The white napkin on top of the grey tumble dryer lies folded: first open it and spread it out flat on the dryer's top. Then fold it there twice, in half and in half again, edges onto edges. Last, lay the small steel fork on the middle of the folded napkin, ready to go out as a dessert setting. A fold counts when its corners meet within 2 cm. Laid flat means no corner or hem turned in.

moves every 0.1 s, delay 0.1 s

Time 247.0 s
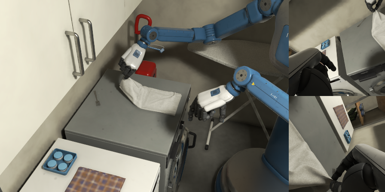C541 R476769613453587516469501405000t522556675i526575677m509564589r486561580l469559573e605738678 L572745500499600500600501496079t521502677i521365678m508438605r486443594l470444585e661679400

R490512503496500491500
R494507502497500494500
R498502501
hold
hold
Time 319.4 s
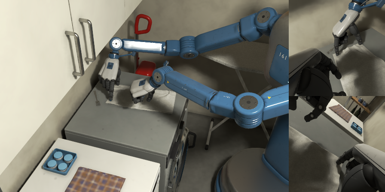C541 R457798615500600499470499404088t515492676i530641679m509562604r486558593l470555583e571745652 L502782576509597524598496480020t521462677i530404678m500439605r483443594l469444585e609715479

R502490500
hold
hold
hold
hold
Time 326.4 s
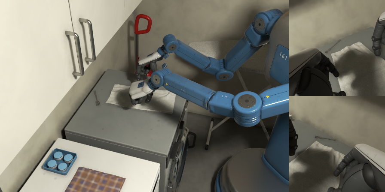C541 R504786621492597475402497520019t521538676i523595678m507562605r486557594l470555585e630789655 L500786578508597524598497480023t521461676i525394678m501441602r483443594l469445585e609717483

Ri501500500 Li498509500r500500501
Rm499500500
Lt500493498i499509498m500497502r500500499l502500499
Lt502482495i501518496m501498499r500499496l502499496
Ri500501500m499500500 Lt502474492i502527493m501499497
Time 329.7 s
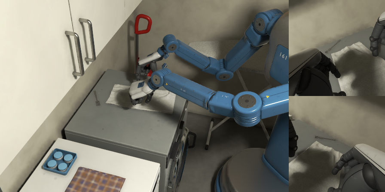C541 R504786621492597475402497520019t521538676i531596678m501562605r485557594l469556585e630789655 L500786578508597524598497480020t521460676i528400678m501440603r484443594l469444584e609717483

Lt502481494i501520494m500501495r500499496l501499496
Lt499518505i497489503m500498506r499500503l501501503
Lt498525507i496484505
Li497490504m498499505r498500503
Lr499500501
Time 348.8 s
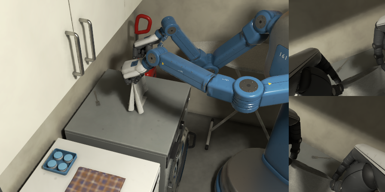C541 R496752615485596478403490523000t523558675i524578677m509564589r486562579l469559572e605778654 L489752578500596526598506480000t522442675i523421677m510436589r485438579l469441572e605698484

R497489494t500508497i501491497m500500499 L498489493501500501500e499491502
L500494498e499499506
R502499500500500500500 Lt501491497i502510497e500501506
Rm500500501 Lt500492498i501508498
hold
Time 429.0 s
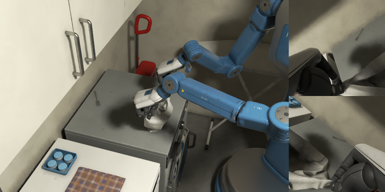C541 R532768584500600499403500525000t521555677i523573678m509564589r486561579l469560572e634770638 L507758517500600503596501473000t521444677i523426679m509436589r486439579l469440572e625694441

R505476523501504499500 L507497492498503500500
R504481519501503499500 L506498494
R503485514501502499500 L504498496499501500500
R503491507 L503498497
R502496502501501500500
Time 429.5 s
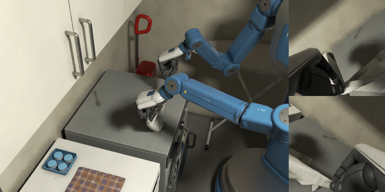C541 R534758594500600499405500530000t521555677i523573678m509564589r486561579l469560572e630768641 L509758514500600500595500469000t521444677i523426679m509436589r486439579l469440572e627693438

hold
hold
hold
hold
hold
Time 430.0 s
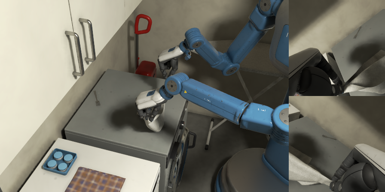C541 R534757594500600500405500531000t521555677i523573678m509564589r486561579l469560572e630768641 L509758514500600500595500469000t521444677i523426679m509436589r486439579l469440572e627693437

hold
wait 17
R501497500 L502498500
R501494500e497495500 L502494500e498494502
R502489500e497489500 L501488500e498488502
R502483500e498483500 L501482499e498484503
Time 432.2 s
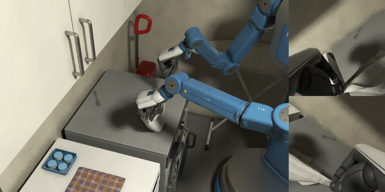C541 R534756594500600500405500530000t521555677i523573678m509564589r486561579l469560572e630767642 L509756514500600500595500469000t521444677i523426679m509436589r486439579l469440572e627692437

R502478500e497480499 L502478499e499482503
R502474499e494478497 L502474499e498479502
R502473499e493479497 L502473500e498478502
R501476500e495479498 L501476500e498480503
R501479500e497479498 L501478500e498481503
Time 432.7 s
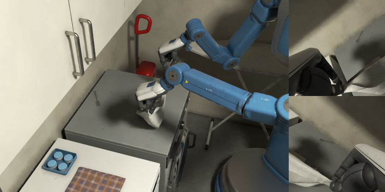C541 R534745594500600500405500530000t521555677i523573678m509564589r486561579l469560572e628757642 L509745514500600500595500469000t521444677i523426679m509436589r486439579l469440572e627681437

R501479500e498479498 L502479500e498481503
R502479500e499479498 L502479500e499480503
R502478499e498479499 L502479499e499480503
R502478499e497479499 L502478499e498480503
R501479500e497479499 L502478499e498481503
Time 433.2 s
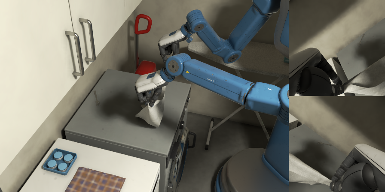C541 R534733594500600500405500530000t521555677i523573678m509564589r486561579l469560572e628746641 L509733514500600500595500469000t521444677i523426679m509436589r486439579l469440572e627670437

R501479500e498479498 L502478500e498481503
R502478500e498479498 L502478500e498480503
R502478499e497479498 L501478500e498480503
R502479499e497479498 L502479499e498481503
R502478500e497479498 L502478499e498481503
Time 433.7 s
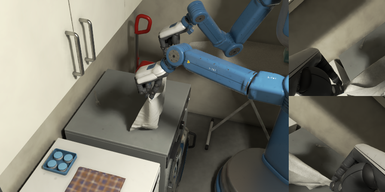C541 R534722594500600500405500530000t521555677i523573678m509564589r486561579l469560572e628734642 L509722514500600500595500469000t521444677i523426679m509436589r486439579l469440572e627659437

R502478500e497479498 L502478500e498481503
R502479500e498480498 L502479500e498481504
R501480499e498480498 L502480500e498481503
R501481499e498479499 L502480499e498481503
R502483500e501480500 L502483499e499483504
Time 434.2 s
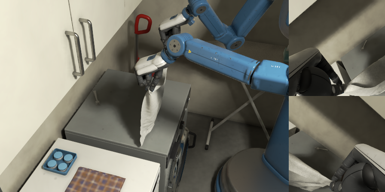C541 R534711594500600500405500530000t521555677i523573678m509564589r486561579l469560572e629724641 L509711514500600500595500469000t521444677i523426679m509436589r486439579l469440572e627648437

R502488500e502485500 L502489499e499488504
L502495500
hold
hold
hold
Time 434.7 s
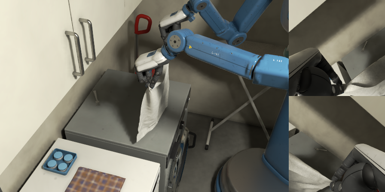C541 R534708594500600500405500530000t521555677i523573678m509564589r486561579l469560572e630718642 L509708514500600500595500469000t521444677i523426679m509436589r486439579l469440572e627643437

hold
hold
hold
hold
hold
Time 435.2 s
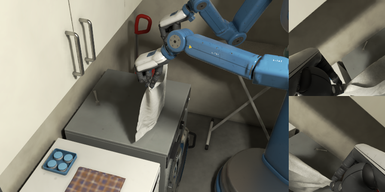C541 R534708594500600500405500530000t521555677i523573678m509564589r486561579l469560572e630718642 L509708514500600500595500469000t521444677i523426679m509436589r486439579l469440572e627643437

hold
hold
hold
hold
hold
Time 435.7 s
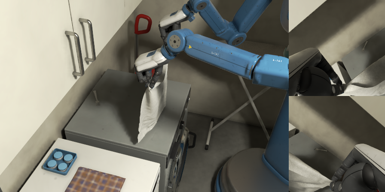C541 R534708594500600500405500530000t521555677i523573678m509564589r486561579l469560572e630718642 L509708514500600500595500469000t521444677i523426679m509436589r486439579l469440572e627643437

hold
hold
hold
hold
hold
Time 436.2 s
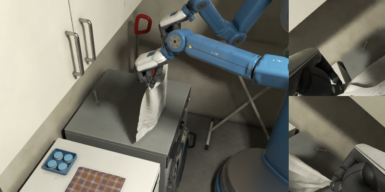C541 R534708594500600500405500530000t521555677i523573678m509564589r486561579l469560572e630718642 L509708514500600500595500469000t521444677i523426679m509436589r486439579l469440572e627642437

hold
hold
hold
hold
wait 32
R505492504 L503492501
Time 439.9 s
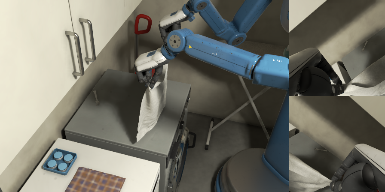C541 R534707594500600500405500530000t521555677i523573678m509564589r486561579l469560572e630718642 L509708514500600500595500469000t521444677i523426679m509436589r486439579l469440572e627642437

R508486509 L505486502
R509484512 L506483503
R509485512 L506484504
R507486510 L505486503
R505489507500500500500 L504490502500500500500
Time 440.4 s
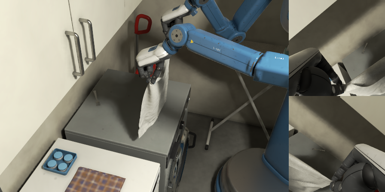C541 R536703598500600500405500530000t521555677i523573678m509564589r486561579l469560572e629717644 L510703515500600500595500470000t521444677i523426679m509436589r486439579l469440572e627640436

R503494503 L503494500
hold
hold
L502499500
hold
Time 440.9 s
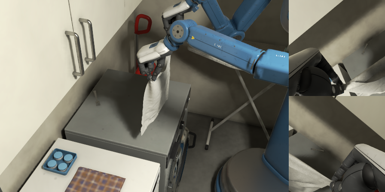C541 R537699601500600500405500530000t521555677i523573678m509564589r486561579l469560572e628716645 L511699516500600500595500470000t521444677i523426679m509436589r486439579l469440572e627639436

R503498500
hold
L503499500
hold
hold
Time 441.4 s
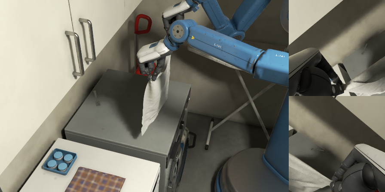C541 R538699601500600500405500530000t521555677i523573678m509564589r486561579l469560572e628716645 L511699516500600500595500470000t521444677i523426679m509436589r486439579l469440572e627639436

hold
L502498500
hold
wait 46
R501499500 L502499499
Re502495501 Le498497503
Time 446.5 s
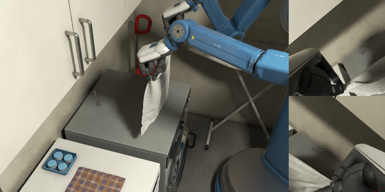C541 R537699601500600500405500530000t521555677i523573678m509564589r486561579l469560572e628716645 L511699516500600500595500470000t521444677i523426679m509436589r486439579l469440572e627639436

R502499500e507491502 L502500499e499494504
Re511487502 L502499500e499492505
Re513486502 Le499493506
Re513485502 Le500492506
Re511486501 Le500493505
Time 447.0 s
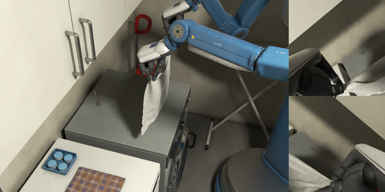C541 R537699601500600500405500530000t521555677i523573678m509564589r486561579l469560572e633711646 L511699516500600500595500469000t521444677i523426679m509436589r486439579l469440572e627636436

Re509488501 L502498499e500494505
Re506491500 Le499495504
R502498500
hold
hold
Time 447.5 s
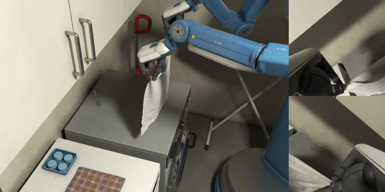C541 R538699601500600500405500530000t521555677i523573678m509564589r486561579l469560572e639706647 L511699516500600500595500470000t521444677i523426679m509436589r486439579l469440572e628632437

hold
hold
R512502498 L512503497
R522506497 L522508495
R530509495 L531512494
R534510494 L533512493
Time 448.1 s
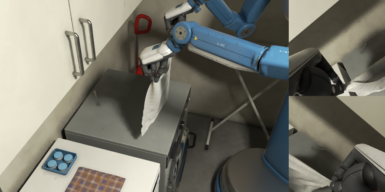C541 R541701601500600500405500530000t521555677i523573678m509564589r486561579l469560572e643707648 L515701515500600500595500470000t521444677i523426679m509436589r486439579l469440572e631634434

R533511495 L532513493
R529510497 L528512494
R523509497e520498505 L522511495
R517507498 L517508497
R509503499 L510503498
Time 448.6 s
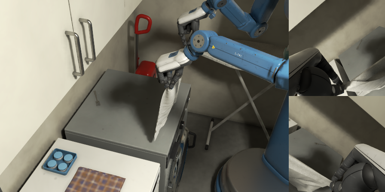C541 R557707598499600500405499530000t521555677i523573678m509564589r486561579l469560572e660708650 L530708512499600500595501470000t521444677i523426679m509436589r486439579l469440572e640640425

R504501499
L501499499
hold
R502498500
hold
